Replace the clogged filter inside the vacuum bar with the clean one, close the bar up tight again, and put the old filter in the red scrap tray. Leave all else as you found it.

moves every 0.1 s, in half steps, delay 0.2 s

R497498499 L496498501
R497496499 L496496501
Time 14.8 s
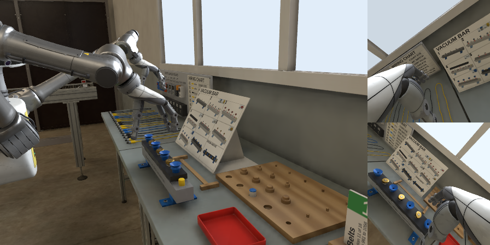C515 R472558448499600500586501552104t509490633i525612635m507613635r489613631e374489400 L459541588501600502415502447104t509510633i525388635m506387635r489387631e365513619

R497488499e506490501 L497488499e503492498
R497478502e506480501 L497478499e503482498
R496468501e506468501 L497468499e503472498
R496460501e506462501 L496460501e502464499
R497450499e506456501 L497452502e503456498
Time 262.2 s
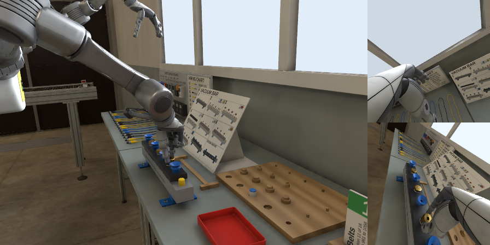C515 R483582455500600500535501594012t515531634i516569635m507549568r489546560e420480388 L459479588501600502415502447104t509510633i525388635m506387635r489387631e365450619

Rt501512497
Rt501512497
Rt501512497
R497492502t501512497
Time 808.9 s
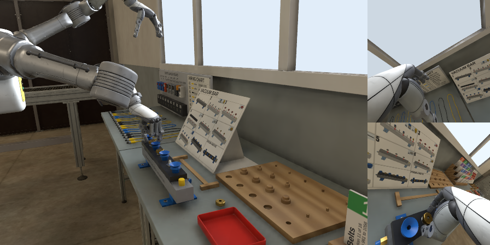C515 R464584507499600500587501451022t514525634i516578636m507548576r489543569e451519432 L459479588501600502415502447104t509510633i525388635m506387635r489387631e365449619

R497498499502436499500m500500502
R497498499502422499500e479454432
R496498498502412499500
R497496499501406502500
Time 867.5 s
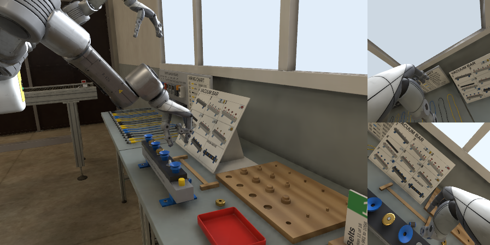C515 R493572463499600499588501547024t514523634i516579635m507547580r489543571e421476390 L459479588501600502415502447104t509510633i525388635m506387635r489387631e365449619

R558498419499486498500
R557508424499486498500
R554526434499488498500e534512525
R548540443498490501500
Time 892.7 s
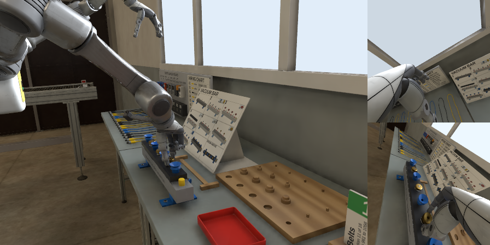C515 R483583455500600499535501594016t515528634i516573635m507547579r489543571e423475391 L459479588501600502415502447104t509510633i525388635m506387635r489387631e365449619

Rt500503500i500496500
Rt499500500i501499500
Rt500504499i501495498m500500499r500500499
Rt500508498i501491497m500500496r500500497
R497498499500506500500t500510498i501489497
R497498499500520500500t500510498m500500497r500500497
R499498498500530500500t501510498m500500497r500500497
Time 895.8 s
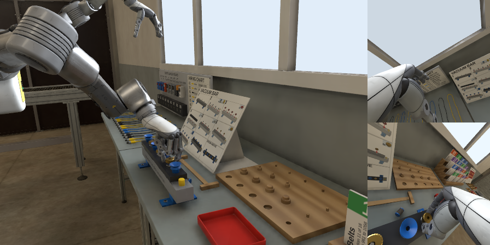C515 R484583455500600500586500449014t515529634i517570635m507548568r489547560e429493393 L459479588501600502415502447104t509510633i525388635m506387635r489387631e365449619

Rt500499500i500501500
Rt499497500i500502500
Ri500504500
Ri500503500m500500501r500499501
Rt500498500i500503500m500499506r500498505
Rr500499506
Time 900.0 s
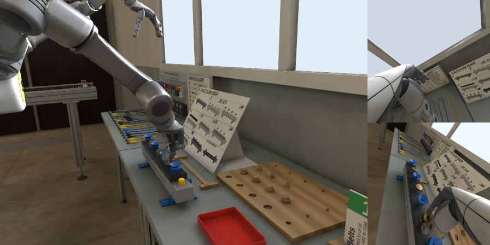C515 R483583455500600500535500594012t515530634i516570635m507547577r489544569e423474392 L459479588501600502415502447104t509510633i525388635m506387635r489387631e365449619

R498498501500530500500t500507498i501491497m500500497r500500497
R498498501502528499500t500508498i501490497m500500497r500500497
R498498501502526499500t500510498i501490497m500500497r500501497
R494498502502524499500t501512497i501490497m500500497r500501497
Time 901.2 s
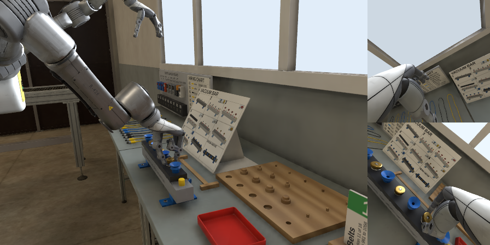C515 R483583455499600499592501540012t515531634i516570635m507548568r489546560e419479387 L459479588501600502415502447104t509510633i525388635m506387635r489387631e365449619

R497498502497588499500t500510497
R495498503497578499500t500510497
R495498503497564499500t500510497
R495498503498548501500t500510497
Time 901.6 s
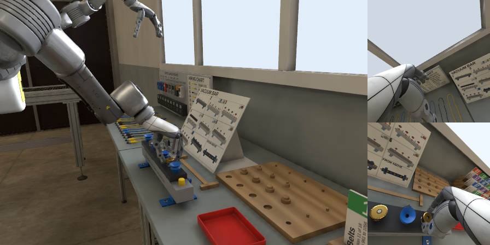C515 R483583455499600501597501478012t515531634i517569635m507548568r488546560e425487391 L459479588501600502415502447104t509510633i525388635m506387635r489387631e365449619

R495498503497530502500t500510497
Rt500510498
R497498502498504501500t500510498
Rt500510498
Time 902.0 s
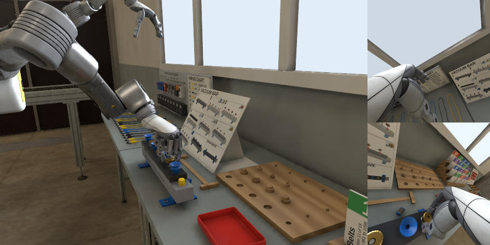C515 R483583455500600500586501450012t515531634i517570635m507548568r488546560e429492394 L459479588501600502415502447104t509510633i525388635m506387635r489387631e365449619

Rt500510498
Rt500505499i501495499
Rt500499500i501500500
Ri500501500
Rt500499500
Rt500499500i499500500
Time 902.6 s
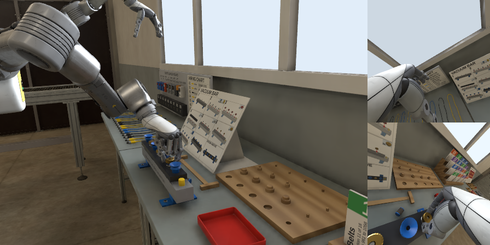C515 R483583455499600500586501449014t515530634i517572635m507548568r488546560e429492394 L459479588501600502415502447104t509510633i525388635m506387635r489387631e365449619

Rt500498500i500501500
Rt499496500i500504500
Ri500504500
Rm500499502r500499502
Rm500499506r500499505
Rt500499500m500498508r501497507
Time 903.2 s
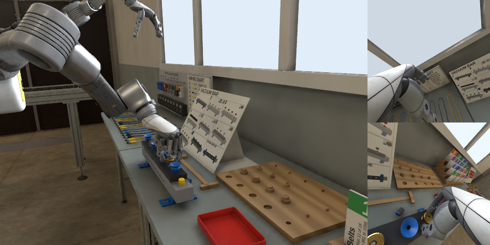C515 R483584455499600500586501449020t515526634i516575635m507548568r488546560e429492394 L459479588501600502415502447104t509510633i525388635m506387635r489387631e365449619

Rm500499508r501498507
R497496499500492500500m500500505r501499506
R497496499500478500500
R497498499499458498500m500501502r500500502
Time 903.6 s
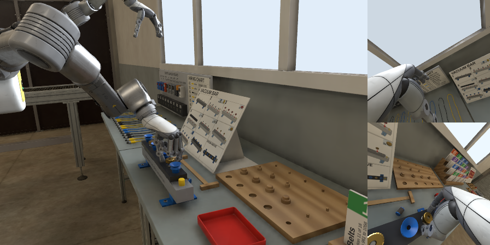C515 R483584455499600500586501450020t514525634i516576636m507546577r489543568e429491394 L459479588501600502415502447104t509510633i525388635m506387635r489387631e365449619

R497498499499442498500
R497496499502428499500
R497496499503418501500
R497496499503410501500
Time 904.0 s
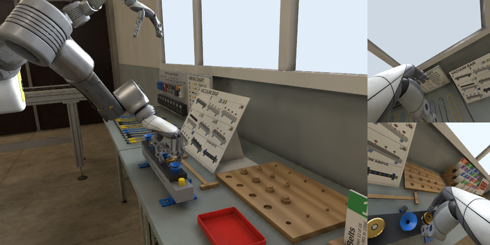C515 R483584455499600499598501479020t514525634i516576636m507547579r490543571e424486390 L459479588501600502415502447104t509510633i525388635m506387635r489387631e365449619

R497496499502404499500
R497496499502412499500
R496496498503426501500
R499496498501436502500
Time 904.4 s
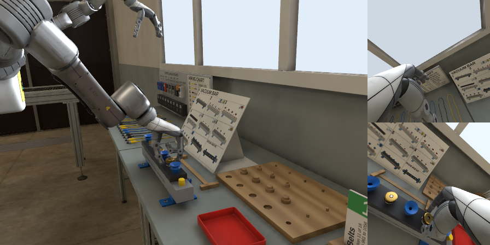C515 R483584455500600498591501542020t514525634i516576636m507547580r490543571e418478387 L459479588501600502415502447104t509510633i525388635m506387635r489387631e365449619

R500496500502448499500
R500496500502462499500
R499496498500472500500
R497496499500476500500
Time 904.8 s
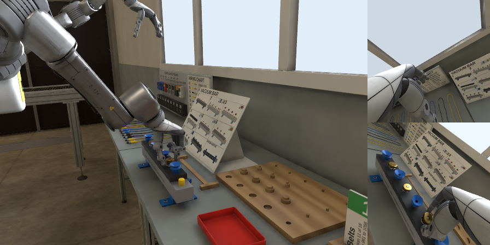C515 R483584455500600499566501575020t514525634i516576636m507547580r490543571e419476388 L459479588501600502415502447104t509510633i525388635m506387635r489387631e365449619

R496498501499476498500e518486519
R496500501497476499500
R494496502498472501500
R492498503498468501500
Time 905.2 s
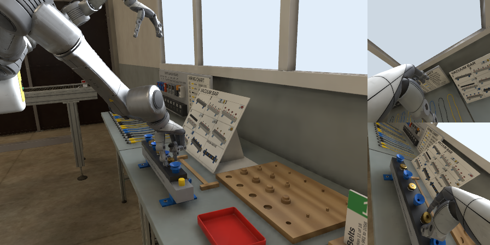C515 R484583454501600500552500586020t514525634i516576636m507547580r490543571e421473391 L459479588501600502415502447104t509510633i525388635m506387635r489387631e365449619

R493496507500474500500
R496496505
hold
hold
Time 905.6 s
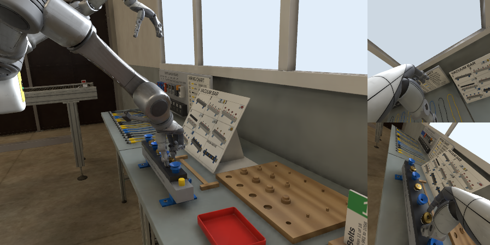C515 R483583455501600500535500594020t514525634i516576636m507547580r490543571e423473392 L459479588501600502415502447104t509510633i525388635m506387635r489387631e365449619

Rt500501500i500499500
Rt501504500i500495500
Rt501505500
Ri500494500
Rt500504500i500494500
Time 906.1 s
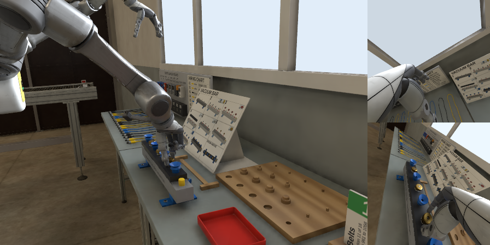C515 R483583455501600499535500594017t515527634i516574636m507547580r490543571e423473392 L459479588501600502415502447104t509510633i525388635m506387635r489387631e365449619

Rt500499500i500494500
Rt500503499i500496499
Rt500507498i501493497m500500498r500500498
Rt501513497i502489496m500500496r500500497
R496498498498512501500t501512498r500500497
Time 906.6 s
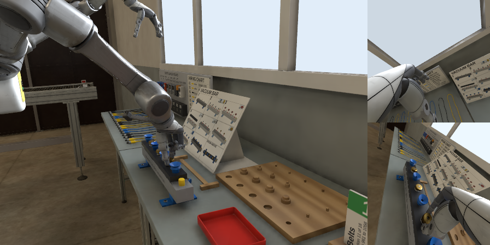C515 R483583455501600499535500594013t515529634i516570636m507547579r490543571e423473392 L459479588501600502415502447104t509510633i525388635m506387635r489387631e365449619

R498498497498526501500t501511497m500500497r500500497
R499498498500530500500t500510498m500500497r500500497
R498496501501526497500t500509498i501488497m500500497r500500497
R498496501501524497500t500509498m500500497r500500497
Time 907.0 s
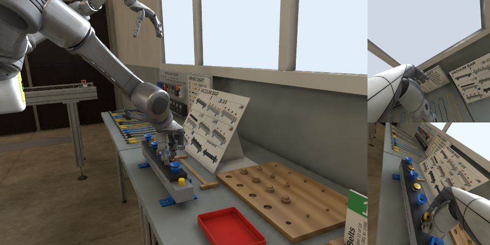C515 R483583455500600499548502588011t515531634i517570635m507547575r490543567e422473391 L459479588501600502415502447104t509510633i525388635m506387635r489387631e365449619

R496498501502524499500t500510497m500500497r500501497
R496498501502524499500t500511497m500500497r500501497
R496498501502524499500t501511497m500500497
R496498501502536499500t501511497m500501497r500501498
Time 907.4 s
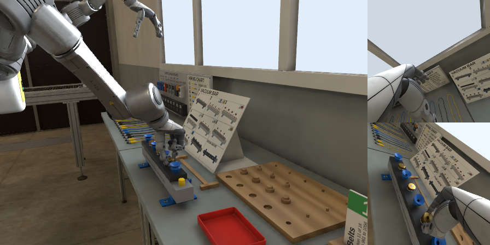C515 R483583455500600498562501579012t515530634i516569635m507547571r490544563e420475389 L459479588501600502415502447104t509510633i525388635m506387635r489387631e365449619

R496498501502550499500t501511497
R496498501502562499500t501510497r499501499
R497496502502576499500t500510498r499502499
R497496502502588499500t500510498i502489497
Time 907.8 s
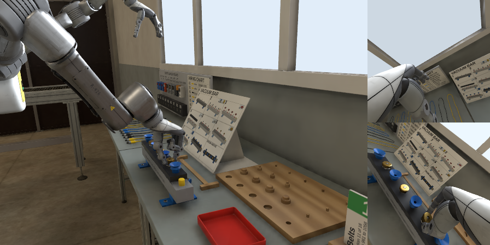C515 R483583455500600499584501555012t515531634i516569635m507548568r489545561e418477387 L459479588501600502415502447104t509510633i525388635m506387635r489387631e365449619

R497498502500594500500t500510498
R495498503500592500500t500510497
R495498503498584501500t500511497
R495498503498574501500t500511497
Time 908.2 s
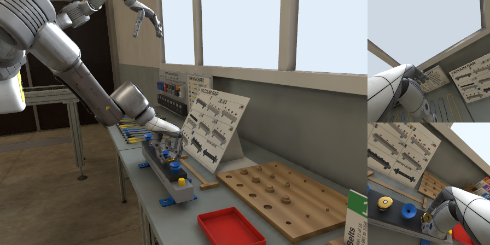C515 R483583455500600501600500495012t515530634i517569635m507548568r489547560e422483389 L459479588501600502415502447104t509510633i525388635m506387635r489387631e365449619

R495496503496560501500t500510497
R494498502496544501500t500510497
R496498501498524501500t500510497
R497496502498510501500t500510498
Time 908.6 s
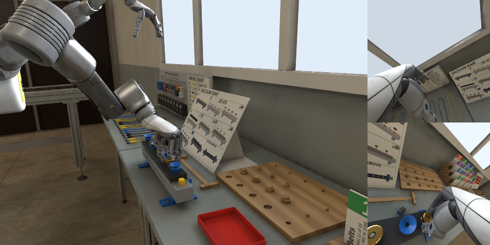C515 R483583455500600500588500453012t515531634i517569635m507548568r489547560e429490393 L460479588501600502415502447104t509510633i525388635m506387635r489387631e365449619

Rt500510498
Rt500510498
Rt500508498i501491498
Rt500503499i500497499
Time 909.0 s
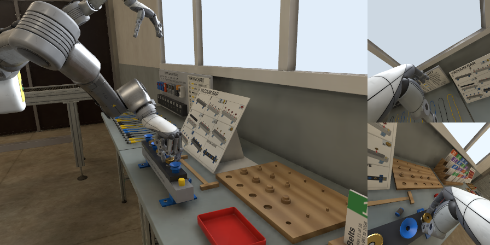C515 R483583455499600500586500449012t515530634i517569635m507548568r489547560e429491394 L459479588501600502415502447104t509510633i525388635m506387635r489387631e365449619

Rt500499500i500501500
R496498501
R496498501t500499500
Rt500499500i500500499
Rt499497500i500502500
Rt499496500i500506500m500499503r500499503
Rm500499506r500499505
Ri500503500m499500506r500499506
R497498499500498500500t500499500m499500507r500499506
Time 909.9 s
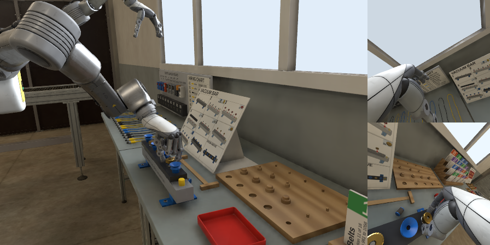C515 R483583455499600500586500449019t515526634i517575635m507548570r489546562e430491394 L459479588501600502415502447104t509510633i525388635m506387635r489387631e365449619

R497498499500488500500m500500506r501499505
R497498499500472500500m500500502r501498504
R497496499500454500500m500500502
R497496499502438499500m500500502r500499502
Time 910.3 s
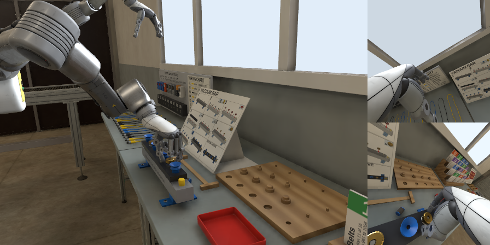C515 R483584455499600499589501454021t514525634i517577635m507547578r489545569e428490393 L459479588501600502415502447104t509510633i525388635m506387635r489387631e365449619

R499496498502424499500
R497498499502414499500
R497498499502408499500
R496496498501406502500
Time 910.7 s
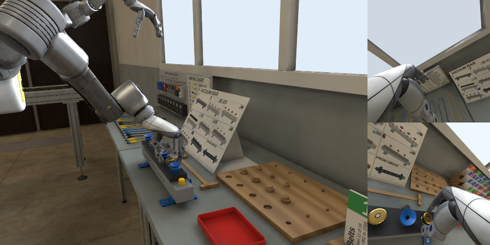C515 R483583455499600499600501498021t514525634i517577635m507547580r489543571e421482388 L459479588501600502415502447104t509510633i525388635m506387635r489387631e365449619

R496496498501416502500
R499496498503430501500
R500496500503440501500
R500496500503452501500
